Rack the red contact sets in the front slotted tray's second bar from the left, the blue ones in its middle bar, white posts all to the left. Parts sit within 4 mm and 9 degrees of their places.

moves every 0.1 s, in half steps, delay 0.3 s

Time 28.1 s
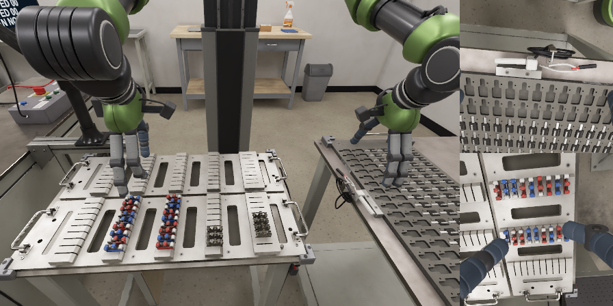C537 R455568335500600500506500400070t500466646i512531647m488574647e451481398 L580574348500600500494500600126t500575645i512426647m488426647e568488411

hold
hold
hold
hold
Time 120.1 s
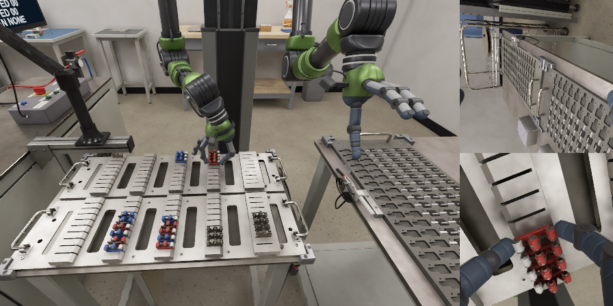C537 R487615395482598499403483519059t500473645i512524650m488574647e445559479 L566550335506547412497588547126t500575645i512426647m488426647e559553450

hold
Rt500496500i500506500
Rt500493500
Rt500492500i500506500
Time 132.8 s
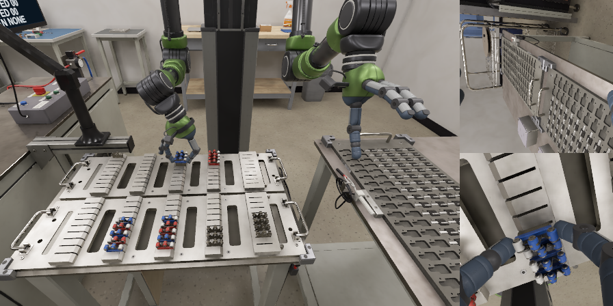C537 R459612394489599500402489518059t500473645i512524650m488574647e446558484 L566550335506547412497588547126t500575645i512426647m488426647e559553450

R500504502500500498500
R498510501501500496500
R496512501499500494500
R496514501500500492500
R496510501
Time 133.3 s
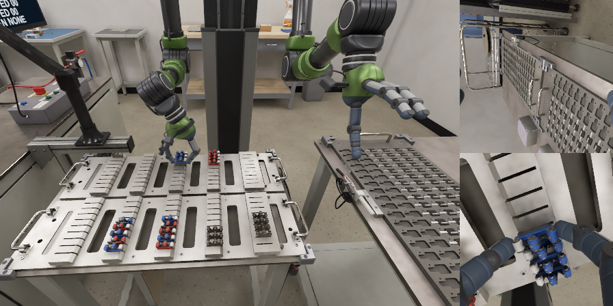C537 R459613394490599500402490518059t500473645i512524650m488574647e446558483 L566550335506547412497588547126t500575645i512426647m488426647e559553450

R498508501
hold
hold
hold
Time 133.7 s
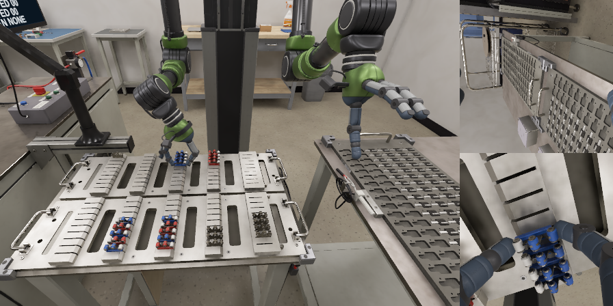C537 R459615394493600500402493518059t500473645i512524650m488574647e447558483 L566550335506547412497588547126t500575645i512426647m488426647e559553450

Rt500492500i500506500
hold
Rt500492500i500506500
Rt500497500i500503499
Rt500499500i500503499
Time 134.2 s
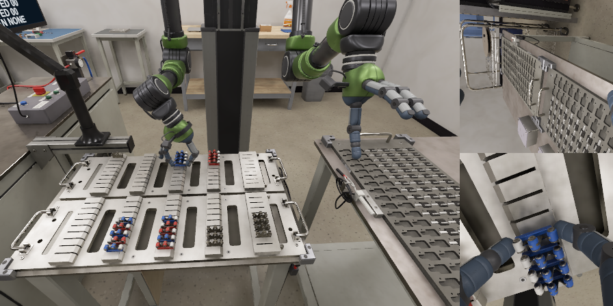C537 R459616394493600500402493518064t500469646i512526650m488574647e447558483 L566550335506547412497588547126t500575645i512426647m488426647e559553450

Rt500501500i500503499
Ri500503499
Ri500502499
Rt500501500i500501499
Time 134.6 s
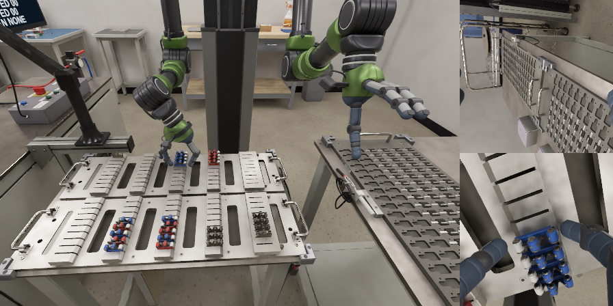C537 R459616394493600500402493518070t500465645i512530649m488574647e447558483 L566550335506547412497588547126t500575645i512426647m488426647e559553450

Ri500499499
Ri500499499
Ri500499499
Ri500499499
R500498502
R500492502
R500484502
R500470502
R500458500
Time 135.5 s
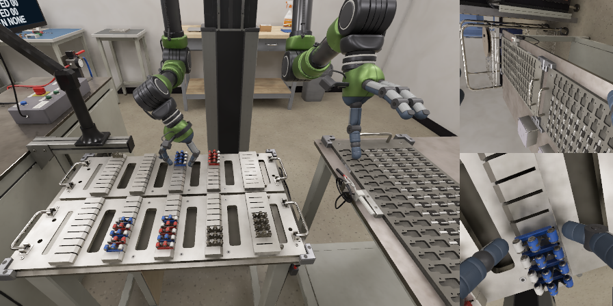C537 R459616394493600500402493518069t500466646i512531647m488574647e447558483 L566550335506547412497588547126t500575645i512426647m488426647e559553450

R502454490
R504458476
R504472449500500502500
R504484423
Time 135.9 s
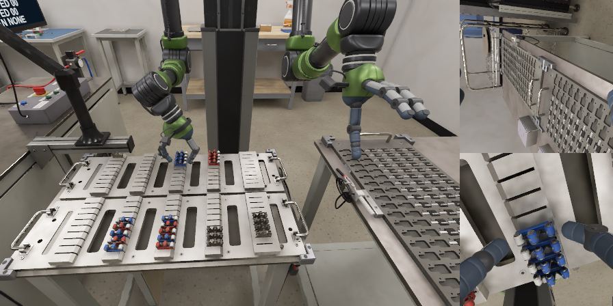C537 R459610393493600500402493518069t500466646i512531647m488574647e447559483 L566550335506547412497588547126t500575645i512426647m488426647e559553450

R506494397499500504500
R508496379499498506500
R510496371499498506500
R510496369499500506500
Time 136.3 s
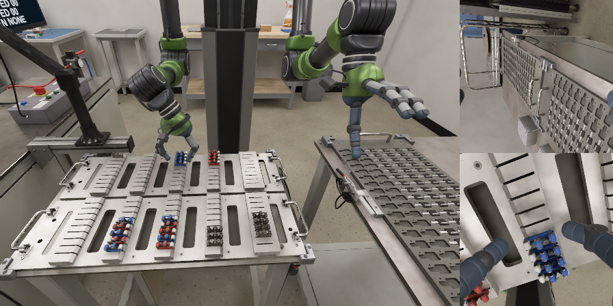C537 R459606384492600500402492518069t500466646i512531647m488574647e446559471 L566550335506547412497588547126t500575645i512426647m488426647e559553450

R510496371499500506500
R509498375499500506500
R509498391
R507502409497498503500
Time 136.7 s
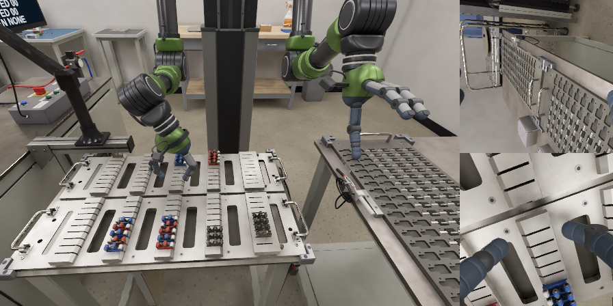C537 R460606361489599500402489518069t500466646i512531647m488574647e447555448 L566550335506547412497588547126t500575645i512426647m488426647e559553450

R505512437
R501522459
R501534480
R500538492
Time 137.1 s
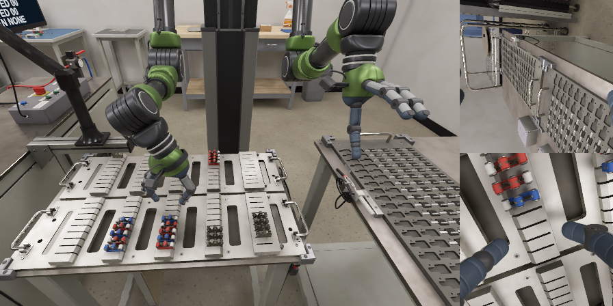C537 R462606343486599500402486517069t500466646i512531647m488574647e448548431 L566550335506547412497588547126t500575645i512426647m488426647e559553450

R500536500
R500526502
hold
hold
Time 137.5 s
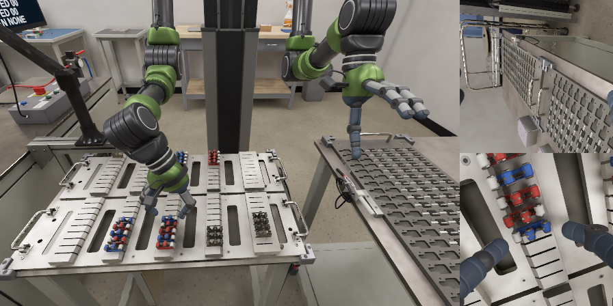C537 R462612339486599499402486517069t500466646i512531647m488574647e449546428 L566550335506547412497588547126t500575645i512426647m488426647e559553450

hold
hold
Rt500507500i500497501
hold
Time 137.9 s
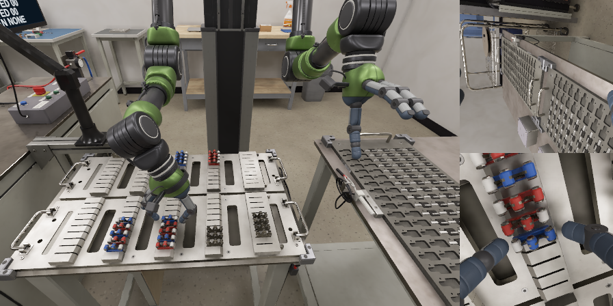C537 R462615338486599499402486517069t500466646i512531647m488574647e449546428 L566550335506547412497588547126t500575645i512426647m488426647e559553450

Ri500497501
Ri500497501
Ri500497501
Ri500497501
Ri500497501
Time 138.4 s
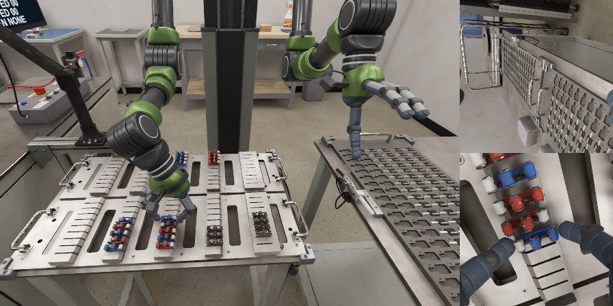C537 R462615338486599499402486517061t500472646i512527648m488574647e449546428 L566550335506547412497588547126t500575645i512426647m488426647e559553450

Ri500497501
Ri500496501
Rt500501500i500495500
hold
Rt500502499
Rt500503499
hold
R500492502
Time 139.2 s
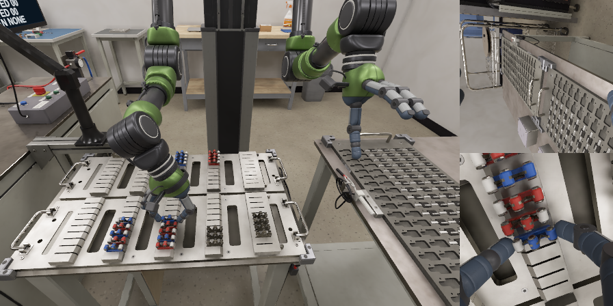C537 R462615338486599499402486517060t500472646i512525650m488574647e449546428 L566550335506547412497588547126t500575645i512426647m488426647e559553450

R500482502
R500464502
R501450504
R499444514
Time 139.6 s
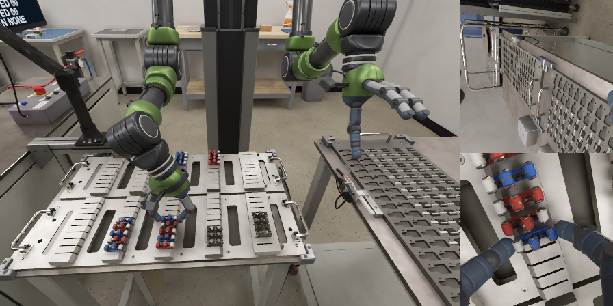C537 R462614338486599499402486517060t500473645i512525650m488574647e449546428 L566550335506547412497588547126t500575645i512426647m488426647e559553450

R499448531
R497464557
R495480583502502500500
R492492611
